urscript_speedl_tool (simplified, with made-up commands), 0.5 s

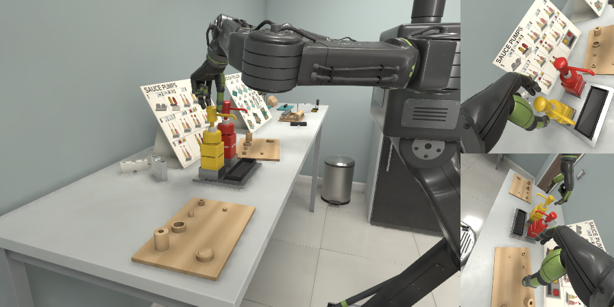R 143 131 1154, 0 100 0, -63 0 -78, 83, tips 14 -2 124, 23 96 126, 6 95 126, -10 40 66, -22 39 59. L -51 147 902, 1 100 1, 56 1 -83, 54, tips 15 -12 125, 24 -81 125, 6 -82 126, -10 -40 66, -22 -39 59. Base. Camera 372, 0 31 95, 100 0 0

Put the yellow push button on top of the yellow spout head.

right: speedl(in_tool([0.000, -0.001, 0.000, 0.00, 0.00, 0.00]), a=5)
right: rq_move(35)
right: set_thumb([0.000, 0.000, 0.000])
right: set_index([0.000, 0.000, 0.000])
right: set_middle([0.000, 0.000, 0.000])
right: set_ring([0.000, 0.000, 0.000])
right: set_little([0.000, 0.000, 0.000])
left: speedl(in_tool([-0.014, 0.028, -0.089, 0.00, 0.00, 0.05]), a=5)
left: rq_move(91)
left: set_thumb([0.000, 0.010, 0.000])
left: set_index([0.000, -0.010, 0.000])
left: set_middle([0.000, -0.010, 0.000])
left: set_ring([0.000, 0.000, 0.000])
left: set_little([0.000, 0.000, 0.000])
set_base([0.000, 0.000, 0.000])
